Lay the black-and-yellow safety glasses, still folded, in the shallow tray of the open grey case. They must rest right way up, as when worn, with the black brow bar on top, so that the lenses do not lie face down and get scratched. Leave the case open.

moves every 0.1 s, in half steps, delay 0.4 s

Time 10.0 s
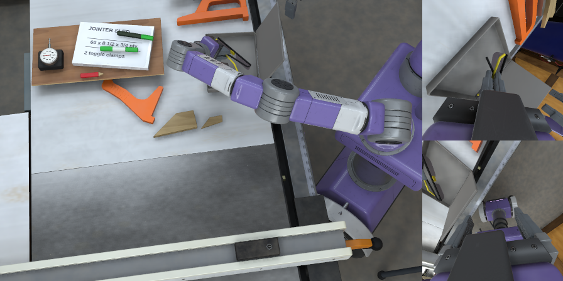C567 R555848503500600500561500579094e630781502 L501880482552571547548430553008e532826414

L498502500
L500508500502500498500
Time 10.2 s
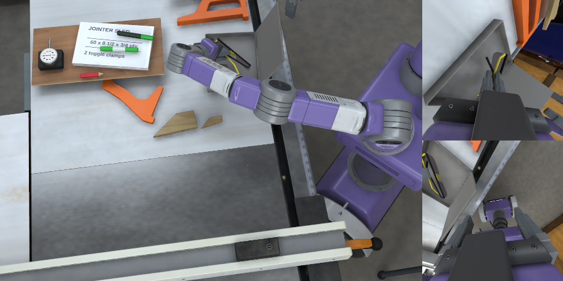C567 R555848503500600500561500579094e630781502 L501883484553570548547429552008e532828415

L500510498504500496500
L500510498504500496500
L500510500504500496500
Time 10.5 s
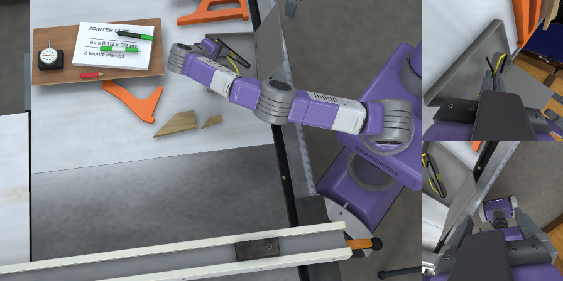C567 R555848503500600500561500579094e630781502 L501884484553570548547429552008e532828414

L500510502
L500508500504500496500
